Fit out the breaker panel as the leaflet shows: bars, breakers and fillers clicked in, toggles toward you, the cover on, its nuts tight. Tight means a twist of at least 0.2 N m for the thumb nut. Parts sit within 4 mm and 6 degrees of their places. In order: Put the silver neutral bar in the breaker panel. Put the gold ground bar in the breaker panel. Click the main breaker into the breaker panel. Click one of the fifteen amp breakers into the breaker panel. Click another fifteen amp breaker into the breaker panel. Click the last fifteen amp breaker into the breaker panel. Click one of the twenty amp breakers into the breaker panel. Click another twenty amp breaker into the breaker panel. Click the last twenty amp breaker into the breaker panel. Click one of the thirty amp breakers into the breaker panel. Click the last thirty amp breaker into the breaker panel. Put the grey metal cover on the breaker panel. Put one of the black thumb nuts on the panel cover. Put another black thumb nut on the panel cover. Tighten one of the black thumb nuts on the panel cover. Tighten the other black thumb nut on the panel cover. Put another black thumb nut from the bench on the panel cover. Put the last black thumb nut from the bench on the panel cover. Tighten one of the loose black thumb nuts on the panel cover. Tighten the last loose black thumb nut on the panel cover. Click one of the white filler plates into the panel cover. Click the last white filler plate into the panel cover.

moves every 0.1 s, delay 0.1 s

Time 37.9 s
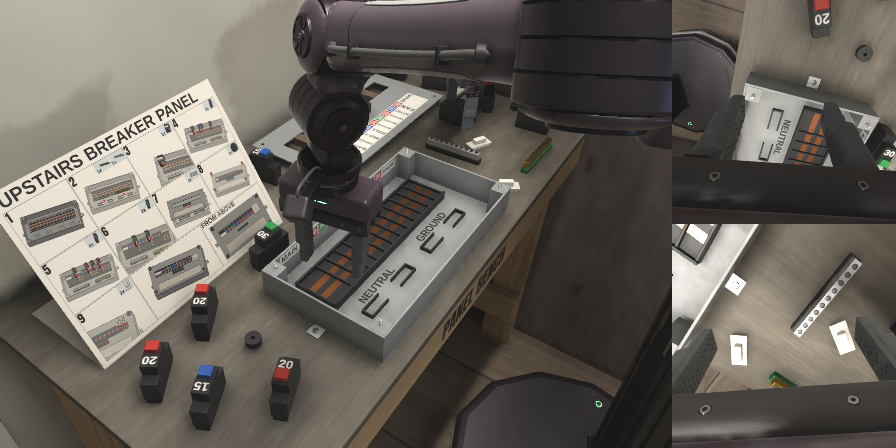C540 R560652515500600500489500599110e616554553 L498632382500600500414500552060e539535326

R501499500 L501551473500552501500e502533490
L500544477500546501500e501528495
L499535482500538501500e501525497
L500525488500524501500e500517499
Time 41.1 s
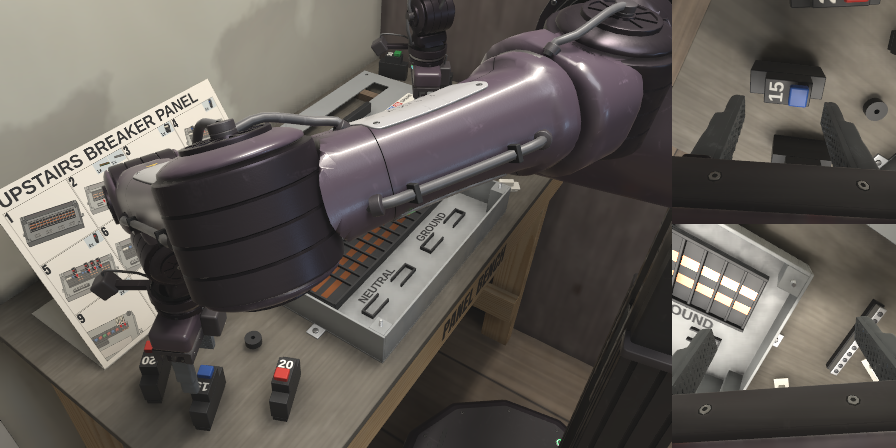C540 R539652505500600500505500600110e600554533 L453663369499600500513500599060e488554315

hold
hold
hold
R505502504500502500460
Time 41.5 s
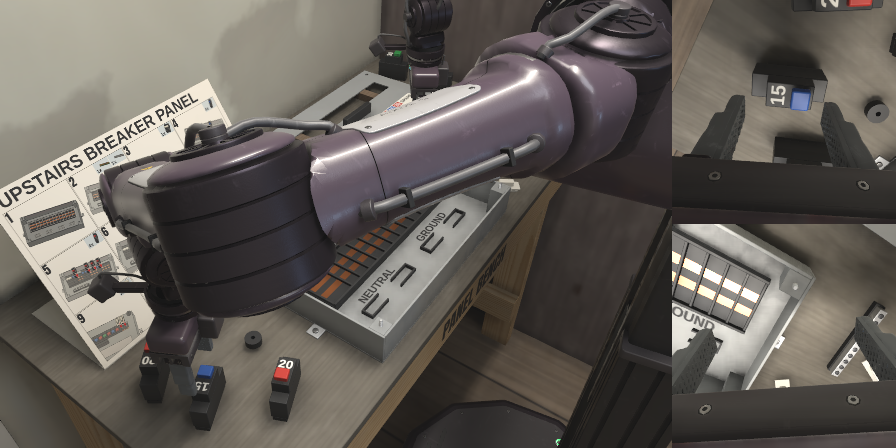C540 R539652505500600500505500600110e600554533 L453663368499600500513500599060e488554315

R509505508500506500460
R517511514500511500460
R524516520500514500500
R528521526500516501460
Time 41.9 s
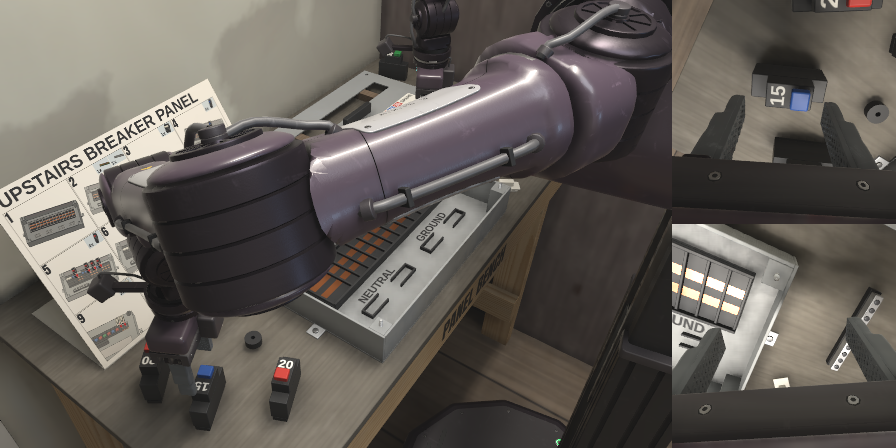C540 R544656509500600500517500599089e605555533 L453663368500600500513500599060e488554315

R529523529500517501460
R529524529500518500462
R528524526500517500500
R524522521500515500500
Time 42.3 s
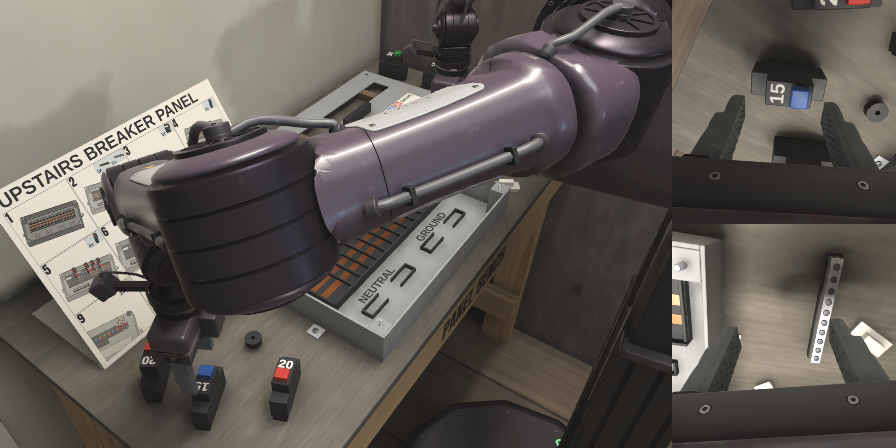C540 R556666522500600500542500591068e617557531 L453662368499600500513500599060e488554315

R518518517500512500500
R511513511501507501500
R506509505501503501500
R503504500500501500500
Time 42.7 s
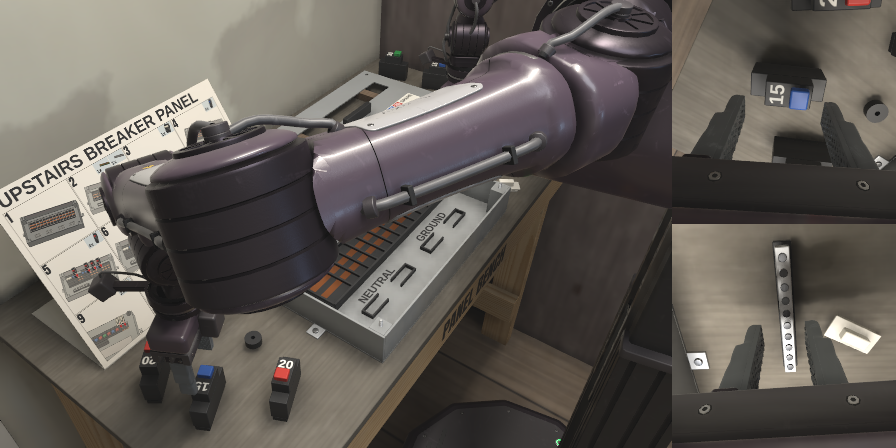C540 R563674529499600500555500584032e622558529 L453663369499600500513500599060e488554315

hold
hold
hold
R500505501
R500511501
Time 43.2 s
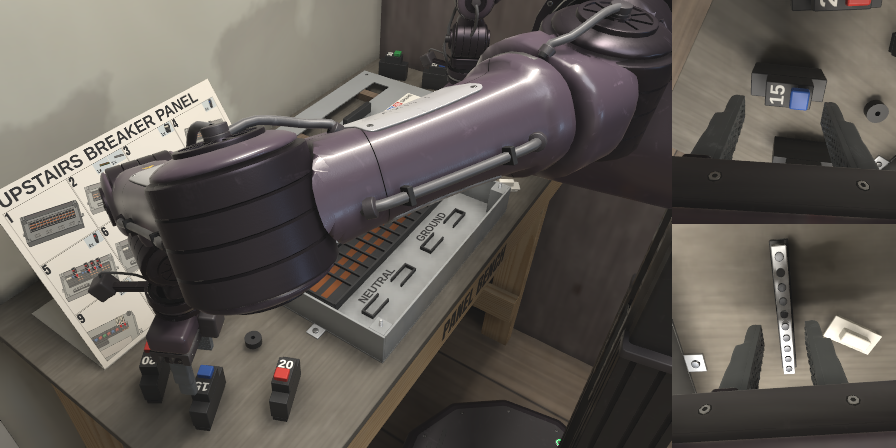C540 R563675528499600500555500583032e622558529 L453663368499600500513500599060e488554315

R500516501
R499517500500501500500
R500513500
R501508499501500500468
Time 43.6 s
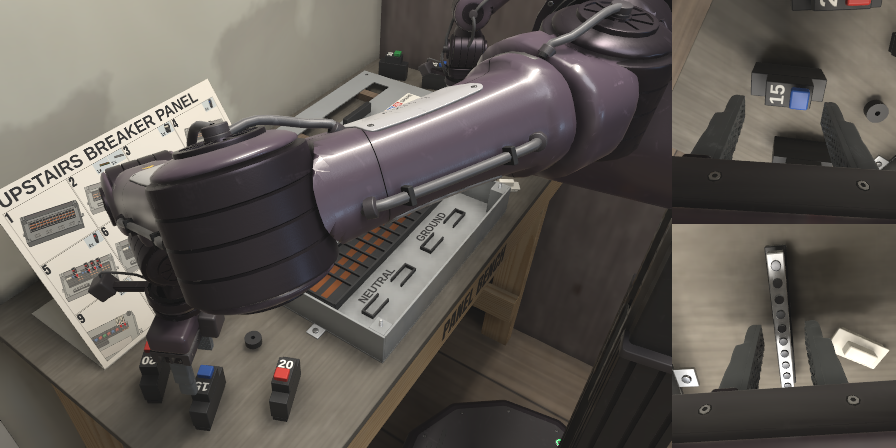C540 R562682529500600500556500583032e616560531 L453663369499600500513500599060e488554315

R501504499
hold
R501500500
hold
